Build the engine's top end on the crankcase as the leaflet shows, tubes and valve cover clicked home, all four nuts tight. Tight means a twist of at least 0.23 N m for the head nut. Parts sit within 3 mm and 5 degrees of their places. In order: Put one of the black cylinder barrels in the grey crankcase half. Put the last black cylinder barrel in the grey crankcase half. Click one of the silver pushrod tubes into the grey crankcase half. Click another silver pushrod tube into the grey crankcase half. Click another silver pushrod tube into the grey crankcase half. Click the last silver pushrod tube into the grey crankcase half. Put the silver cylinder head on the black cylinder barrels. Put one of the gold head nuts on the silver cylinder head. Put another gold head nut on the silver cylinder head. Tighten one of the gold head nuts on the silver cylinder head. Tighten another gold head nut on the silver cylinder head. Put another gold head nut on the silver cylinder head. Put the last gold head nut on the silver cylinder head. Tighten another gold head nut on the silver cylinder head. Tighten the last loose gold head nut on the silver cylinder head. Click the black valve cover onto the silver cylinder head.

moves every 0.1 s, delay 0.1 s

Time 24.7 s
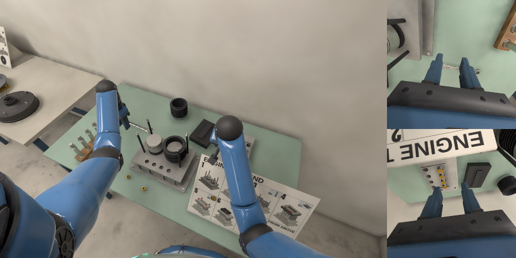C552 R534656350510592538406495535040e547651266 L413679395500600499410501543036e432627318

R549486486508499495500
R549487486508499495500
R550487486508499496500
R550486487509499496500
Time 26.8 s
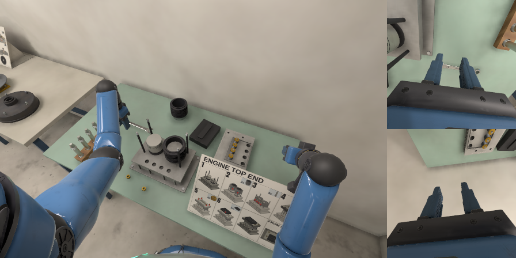C552 R586642336519574565405499530040e557656245 L413679395500600500409500543036e432628318

B499508491
B498513486
B497518482
B496522479
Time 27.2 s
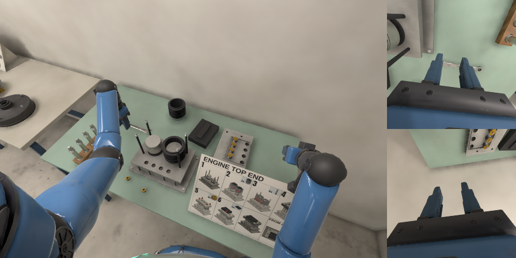C552 R585642336519574564405499530040e557656245 L413679395500600500409500543036e431628318

B495526474
B495530470
L500500500 B495534466
B494537463
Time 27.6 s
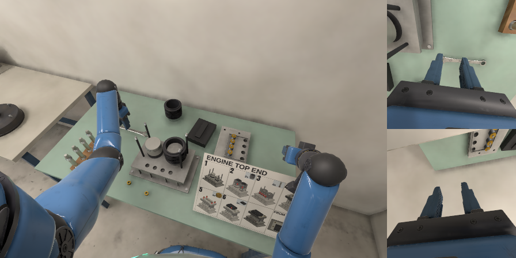C552 R586642336519574565405499530040e557656246 L413679395500600500409500542036e432628318

B494540459
B494543456
B494547453
B493549451
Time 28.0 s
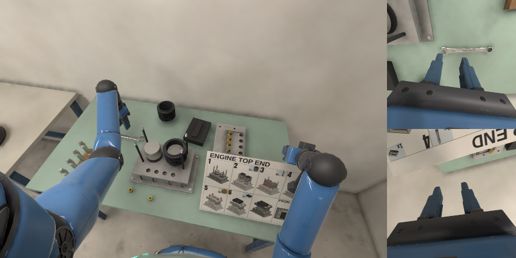C552 R586642336519574565405499530040e559656247 L413679395500600500409500543036e433628317

B493551449
B493552448
B492554446
B492554445
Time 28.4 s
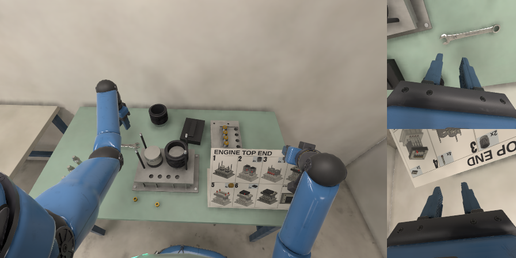C552 R586642336519574565405499530040e558656246 L413679395500600500409500542036e432628318

B493555445
B493556445
B492556444
B492554445
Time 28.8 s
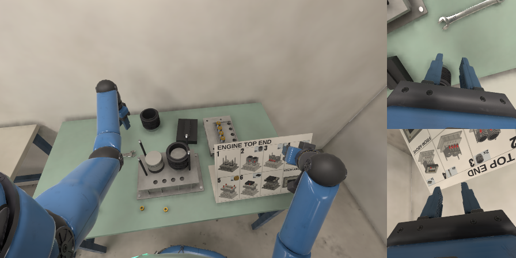C552 R586642336519574565405499530040e558656246 L413679395500600500409500543036e432628318

B493553446
B493553447
B493551449
B493549451
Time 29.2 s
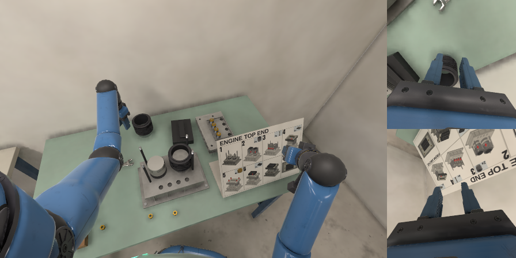C552 R586642336519574565405499530040e558656246 L414679395500600500409500543036e432628318

B493546453
B494544456
B494541460
B494537463
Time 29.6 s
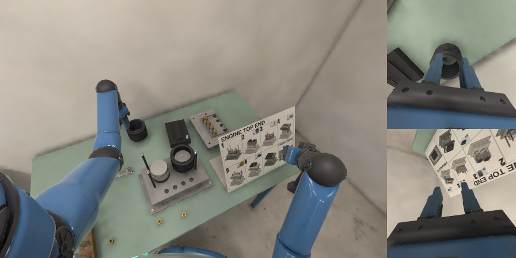C552 R586642336520574565405499530040e558656246 L414679395500600500409500542036e433628318

B495533466
B496530469
B496527473
B496522478
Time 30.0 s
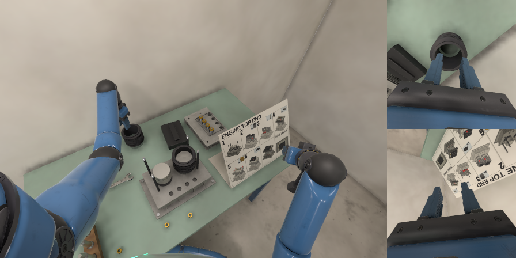C552 R586642336520574565405499530040e558656245 L414679395500600500409500543036e433628318

B496518482
B497513486
B498509491
B500504496
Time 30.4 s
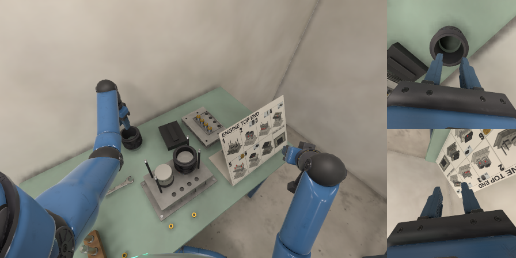C552 R586642336520574565405499530040e558656246 L414679395500600500409500542036e433628318

hold
hold
hold
hold
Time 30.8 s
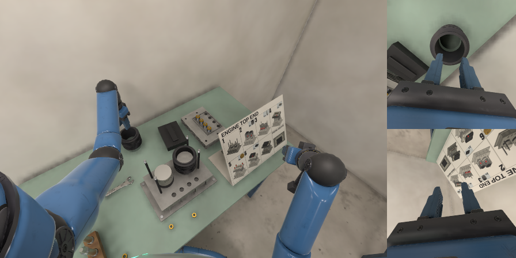C552 R586642336519574564405499530040e557656245 L413679395500600500409500543036e432628318

hold
L501505501
L502510503
L502511502
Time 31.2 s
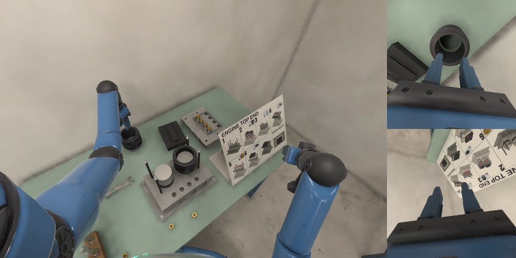C552 R586642336520574565405499530040e558656246 L414681396500600500409500543036e433627319

L501510501
L500510500
L500509499
hold
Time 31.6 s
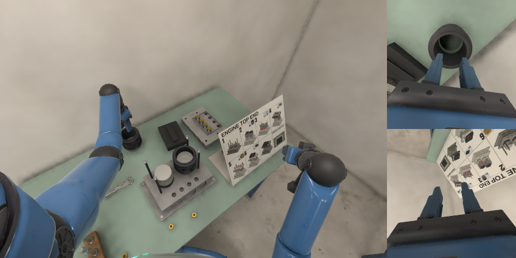C552 R586642336519574565405499530040e557656245 L414686396500600500409500543036e432627319

hold
L500500500
hold
L500501500
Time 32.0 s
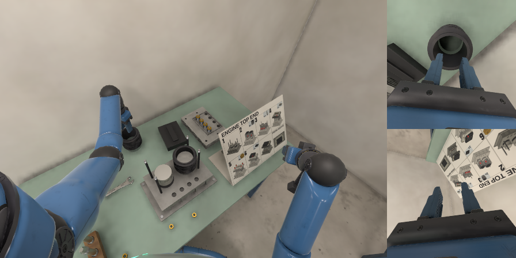C552 R586642336520574565405499530040e558656246 L414686396500600500409500543036e433627319

L500507498
L501515497500501501508
L501519497
L501519498500500500500
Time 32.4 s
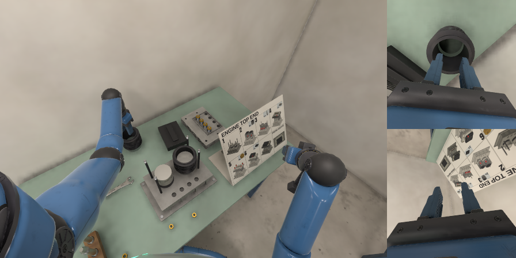C552 R586642336520574565405499530040e558656246 L415692395499600500410500543044e433628318

L500517499
L500515500
L500512500
L500508500500500500528
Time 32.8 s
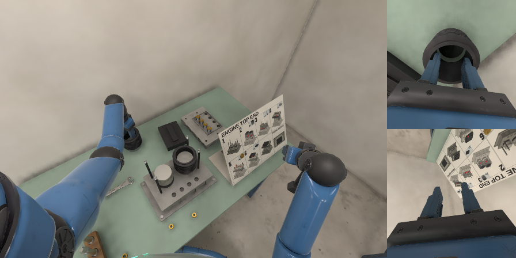C552 R586642336519574565405499530040e558656245 L415699395500600500410500543044e433627318

hold
hold
L500499500
L500498500
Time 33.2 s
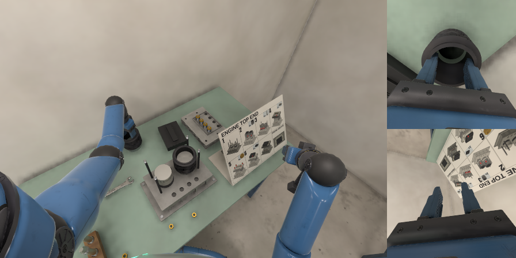C552 R586642336519574565405499530040e558656246 L415700395500600499410500543053e433627319

L500497500
hold
L500496500
L500494500
L500486500
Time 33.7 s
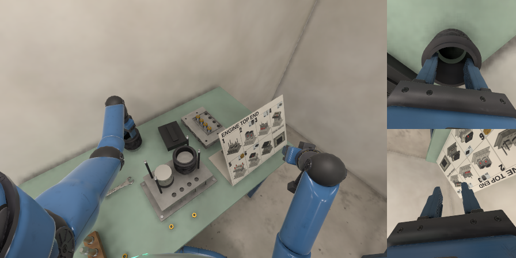C552 R586642336520574564405499530040e558655245 L415700394500600499410500543053e433628318

L500476500
L500469501
L501470500
L501479499
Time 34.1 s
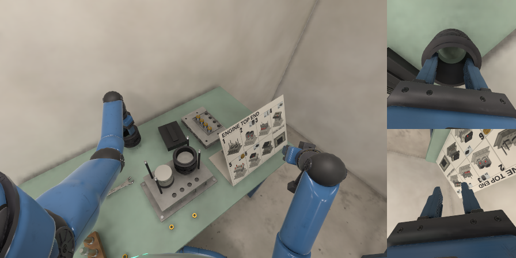C552 R586642335520574564405499530040e558655245 L415691394500600499410500543053e434628317

hold
hold
L500494499501500500500
hold
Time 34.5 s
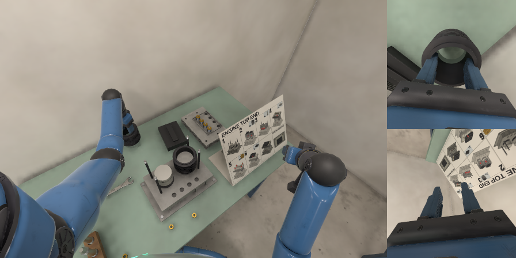C552 R586642335520574564405499530040e558655245 L415690394500600499410500543053e433628317

hold
L501482499502500501500
L501470500505500501500
L500459501508500502500
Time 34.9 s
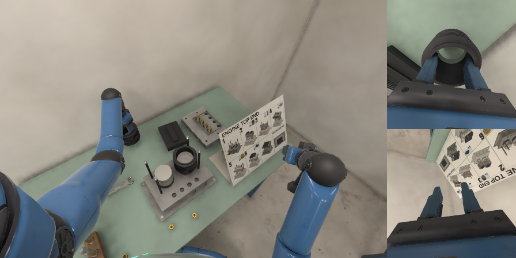C552 R586642335520574564405499530040e558655245 L415686394499600503410498543053e434630315

L499453500509500502500
L500448501509500502500
L500447501509500503500
L501448501510500503500
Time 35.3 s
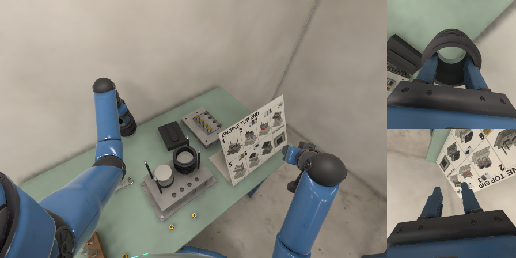C552 R586642336520574564405499530040e558655245 L414666395496599516410489542053e435633312

L501449501510500502500
L500450501510500502500
L500452500509500502500
L501461500507500502500
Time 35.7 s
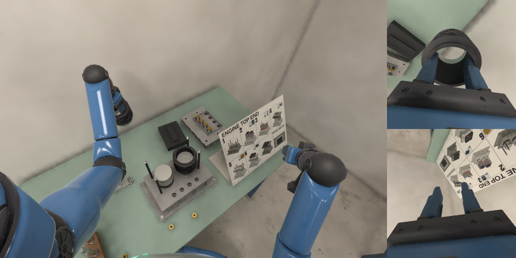C552 R586642335520574564405499530040e558655245 L414648396493596528410482540053e434632313

L501471500506500502500
L501483499
L501490499
hold
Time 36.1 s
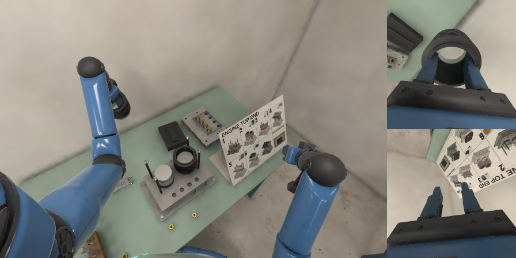C552 R586642335520574564405499530040e558655245 L414642397492594532411479540053e434632314

hold
hold
hold
B498501501
B496501503
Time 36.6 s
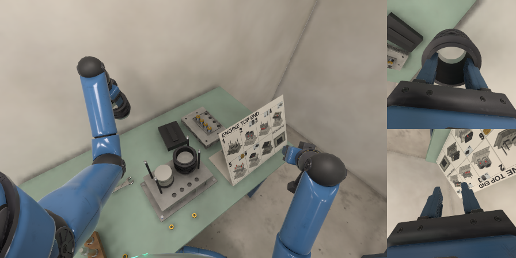C552 R586642335520574564405499530040e558655244 L414642397492594532411479540053e434631313

B495502504
B494502504
B492503505
B491503506
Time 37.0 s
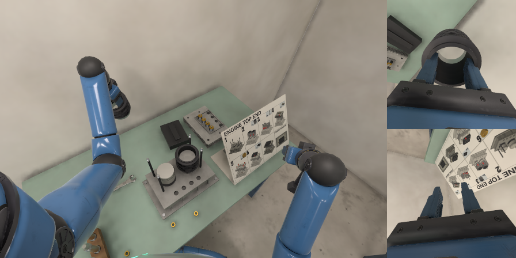C552 R586642335520574564405499530040e558655245 L414642397492594532411479539053e434631313

B491503506
B491503507
B491503507
B491503507
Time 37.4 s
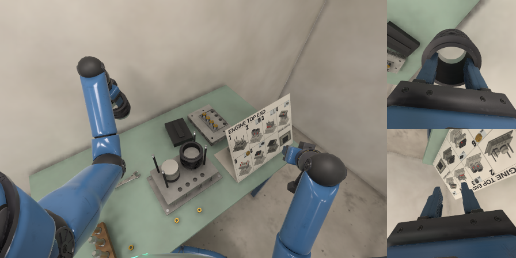C552 R586642335520574564405499530040e558655245 L414642397492594532411479539053e435631314

B491503506
B491503506
B492503506
B493502505
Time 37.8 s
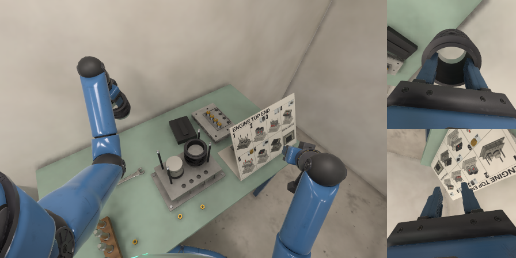C552 R586642335520574564405499530040e558655245 L414642397492594532411479539053e435631314

B494502504
B496501503
B497501502
L502493498
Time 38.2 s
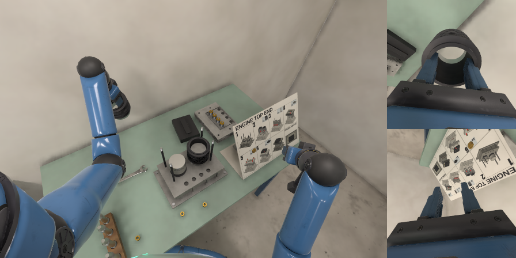C552 R586642336520574564405499530040e558655245 L414642397492594532411479539053e435632314

B499501501
B499501501
B497501502
B495501503
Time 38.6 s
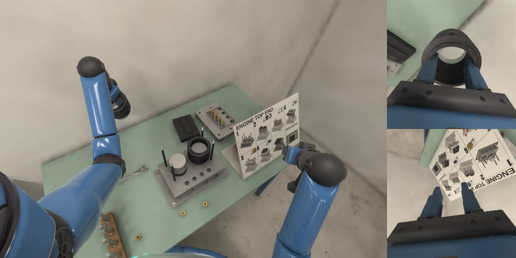C552 R586642335520574564405499530040e558655244 L414642397492594532411479540053e434631313

B494502504
B493502505
B492503506
B491503506
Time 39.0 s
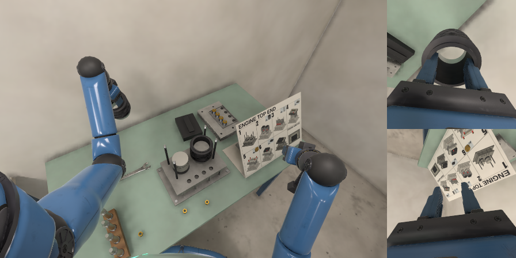C552 R586642335520574564405499530040e558655245 L414642397492594532411479539053e434632314

B491503507
B491503507
B491503507
B491503506
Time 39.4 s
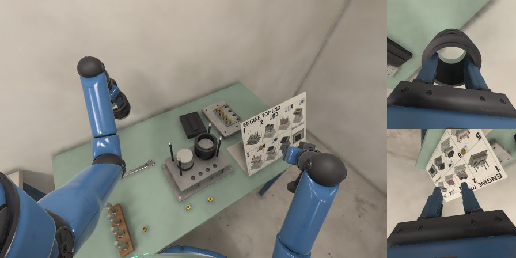C552 R586642335520574564405499530040e558655245 L414642397492594532411479539053e434632313

B491503506
B492503506
B493502505
B494502504
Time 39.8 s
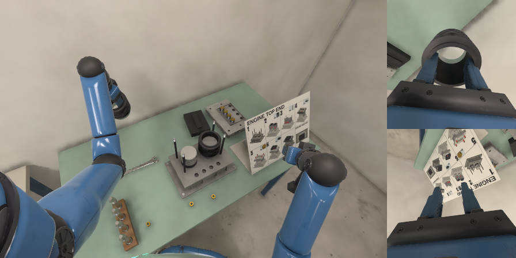C552 R586642336520574564405499530040e558656245 L414642397492594532411479539053e435632314

B496502503
B497501502
hold
hold
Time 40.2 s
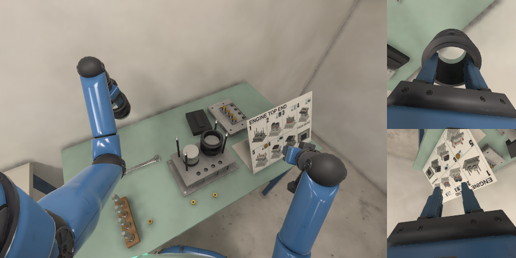C552 R586642335520574564405499530040e558655245 L414642397492594532411479539053e435632314

B499501501
B497501503
B495502504
B494502504
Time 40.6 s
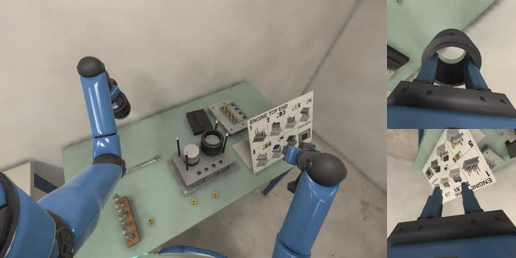C552 R586642335519574564405499530040e558655244 L414642397492594532411479540053e434631313

B492503505
B492503506
B491503506
B491503506
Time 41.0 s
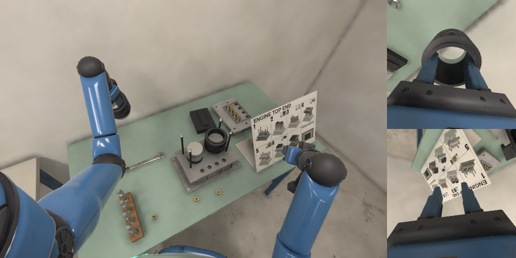C552 R586642336520574564405499530040e558655245 L414642397492594532411479539053e435632314

B490503507
B491503507
B491503507
B492503506
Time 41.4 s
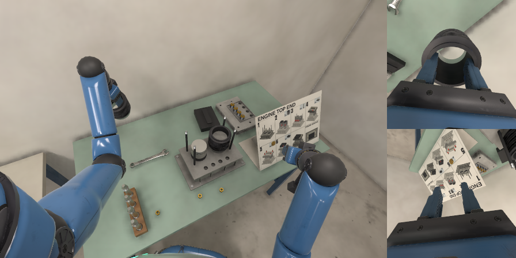C552 R586642335520574564405499530040e558655245 L414642397492594532411479539053e435632314

B492502505
B493502505
B495502504
B496502503
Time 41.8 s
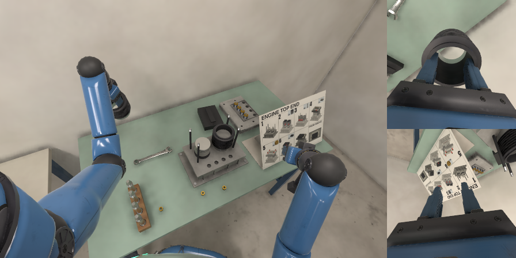C552 R586642336520574564405499530040e558655245 L414642397492594532411479539053e435632314

hold
hold
B499500501
B497501502
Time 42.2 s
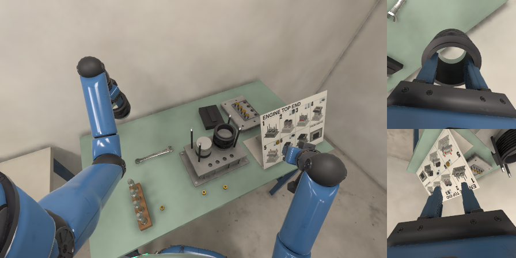C552 R586642335520574564405499530040e558655245 L414642397492594532411479539053e434632313

B496501502
B495502503
B494502505
B493503506
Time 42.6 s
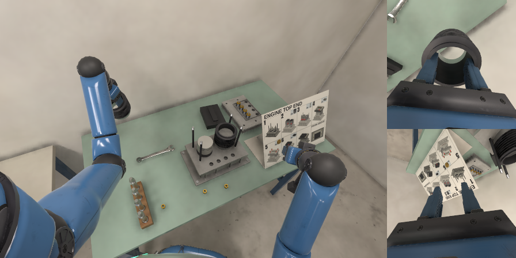C552 R586642335520574564405499530040e558655245 L414642397492594532411479539053e434632314

B492503506
B491503506
B490503506
B490503507
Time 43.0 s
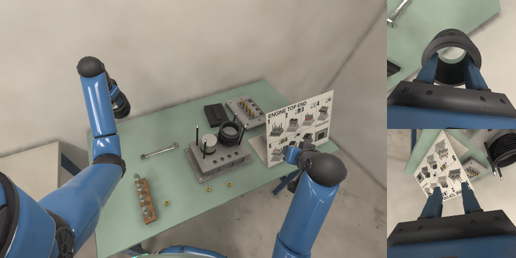C552 R586642335520574564405499530040e558655244 L414642397492594532411479539053e434631313

B491503507
B492503506
B492503506
B492502506
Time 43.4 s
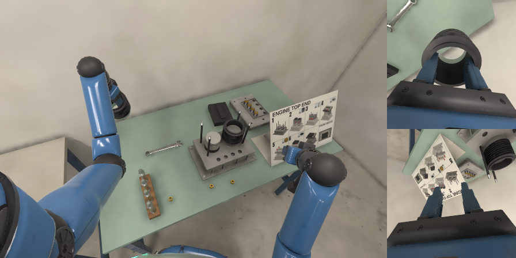C552 R586642336520574564405499530040e558655245 L414642397492594532411479539053e435632314

B493502505
B495502503
B497501502
B498500501
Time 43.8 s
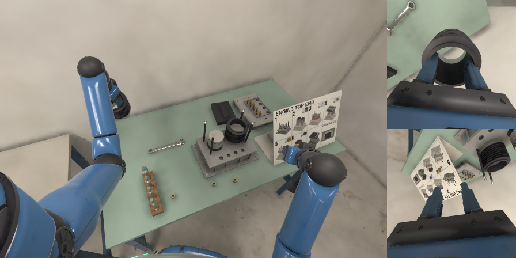C552 R586642336520574564405499530040e558656245 L414642397492594532411479539053e435632314

hold
B499501501
B498501502
hold
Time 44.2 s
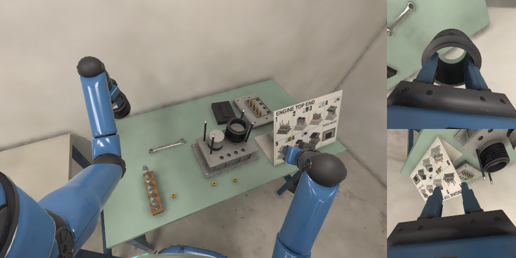C552 R586642335519574564405499530040e558655244 L414642397492594532411479540053e434631313

hold
hold
hold
hold
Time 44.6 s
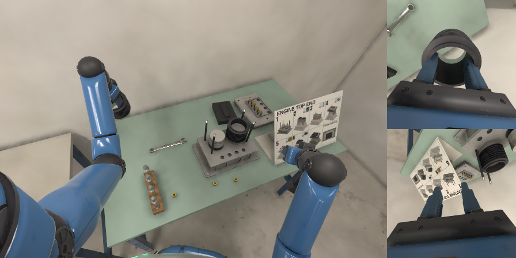C552 R586642336520574564405499530040e558656245 L414642397492594532411479539053e434632314

hold
hold
hold
L501497497500500500500
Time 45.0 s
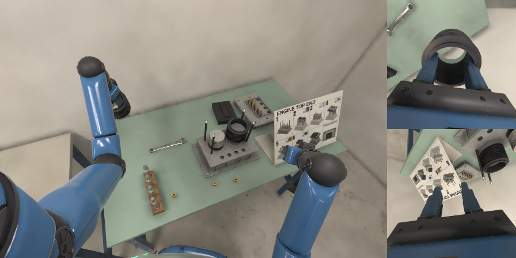C552 R586642335520574564405499530040e558655245 L414642397492594532411479539053e434632313

hold
L502490498502500501500
L504476498505500501500
L513469498508499501500
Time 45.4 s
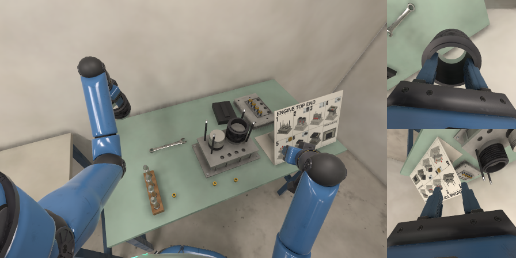C552 R586642335520574564405499530040e558655244 L415640397492594533411478539053e435631314

L529472497509495499500
L545482495508493497500
L554488496507492496500
L556492496506491494500
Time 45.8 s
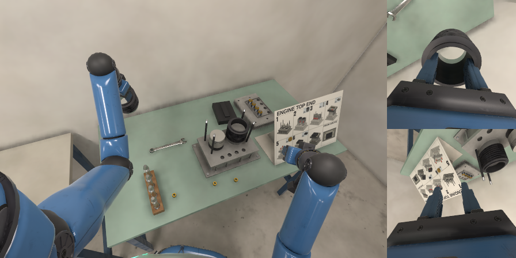C552 R586642336520574564405499530040e558656245 L432633397491590542406478528053e443634313

L556493495505492493500
L554494494504492493500
L553493493503492492500
L553493493502493491500
